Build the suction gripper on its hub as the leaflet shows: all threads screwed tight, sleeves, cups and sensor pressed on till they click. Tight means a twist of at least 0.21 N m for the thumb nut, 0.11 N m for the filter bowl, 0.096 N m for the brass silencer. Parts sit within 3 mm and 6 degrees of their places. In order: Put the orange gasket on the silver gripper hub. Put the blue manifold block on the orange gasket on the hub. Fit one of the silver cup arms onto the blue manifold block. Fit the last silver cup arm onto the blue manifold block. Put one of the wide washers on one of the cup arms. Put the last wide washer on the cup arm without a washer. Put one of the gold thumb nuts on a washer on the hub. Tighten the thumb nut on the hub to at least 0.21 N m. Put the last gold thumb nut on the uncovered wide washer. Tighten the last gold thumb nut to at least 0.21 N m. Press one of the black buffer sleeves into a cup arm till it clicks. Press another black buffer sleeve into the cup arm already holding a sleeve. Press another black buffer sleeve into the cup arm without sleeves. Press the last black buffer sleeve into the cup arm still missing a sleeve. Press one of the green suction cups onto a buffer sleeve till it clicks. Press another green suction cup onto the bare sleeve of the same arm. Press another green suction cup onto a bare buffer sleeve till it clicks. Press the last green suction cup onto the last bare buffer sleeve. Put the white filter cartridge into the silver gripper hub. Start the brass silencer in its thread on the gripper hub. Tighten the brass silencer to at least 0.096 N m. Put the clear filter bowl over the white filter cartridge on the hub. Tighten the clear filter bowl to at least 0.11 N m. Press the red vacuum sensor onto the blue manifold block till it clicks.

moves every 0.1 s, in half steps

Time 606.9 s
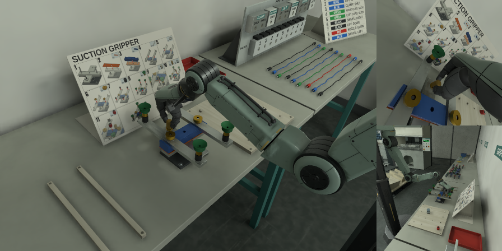C538 R490650439505599510434496575005t519539648i522573650m508552579r487549570e574613359

R497500499502564499500m500501498r500501498
R497498499501568497500
R498498501501570497500
R498500501502572499500m500502499r499502499
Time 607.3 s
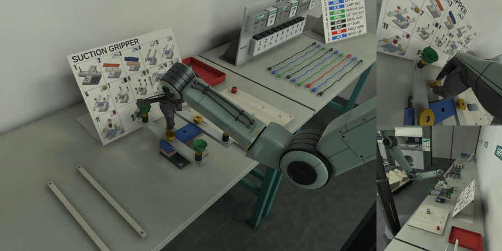C538 R490650439509599506479496598005t519539648i522573650m508553576r487550568e564608360

R498498501500574500500
R498498501499574498500
R498500501501566497500t501505499i500494499m500499500
R498500501501552497500t500501500i500499500r501499500
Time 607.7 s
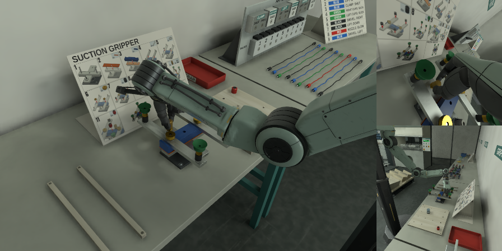C538 R490651439511599500532496595006t519538648i522573650m509554575r486552567e550598365

R500498500500522500500t500499500i500501500
R499498498500478500500
R501500497499448498500t501499500i500501500
R501500497500436500500t501499500
